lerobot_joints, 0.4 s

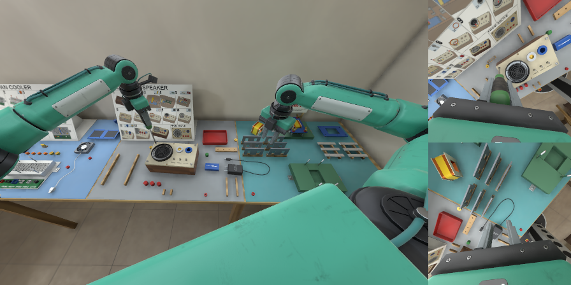R joints 76 79 -73 128 90 -94 -61, 424 -373 188, 0 0 -100, -94 -34 0, 30. L joints 88 22 -79 81 86 -98 -10, 663 79 222, 2 -1 -100, -93 -37 -1, 29. Torso joints 628. Base. Head -20 49. Camera 128 -28 614, 62 -23 -75, -34 -94 0
{"right_j1.pos": 76.4, "right_j2.pos": 78.8, "right_j3.pos": -73.0, "right_j4.pos": 128.4, "right_j5.pos": 90.4, "right_j6.pos": -94.5, "right_j7.pos": -60.6, "right_grip.pos": 27, "left_j1.pos": 87.7, "left_j2.pos": 22.4, "left_j3.pos": -79.5, "left_j4.pos": 81.4, "left_j5.pos": 85.6, "left_j6.pos": -97.9, "left_j7.pos": -9.9, "left_grip.pos": 26, "t1.pos": 627.8, "forward.pos": 0.0, "left.pos": 0.0, "turn_left.pos": 0.0, "pan.pos": -20.1, "tilt.pos": 48.7}

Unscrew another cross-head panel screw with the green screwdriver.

{"right_j1.pos": 76.4, "right_j2.pos": 78.8, "right_j3.pos": -73.0, "right_j4.pos": 128.3, "right_j5.pos": 90.3, "right_j6.pos": -94.4, "right_j7.pos": -60.6, "right_grip.pos": 27, "left_j1.pos": 87.5, "left_j2.pos": 22.2, "left_j3.pos": -79.6, "left_j4.pos": 81.1, "left_j5.pos": 84.6, "left_j6.pos": -98.1, "left_j7.pos": 43.6, "left_grip.pos": 0, "t1.pos": 628.3, "forward.pos": 0.0, "left.pos": -0.3, "turn_left.pos": 0.0, "pan.pos": -20.2, "tilt.pos": 48.7}
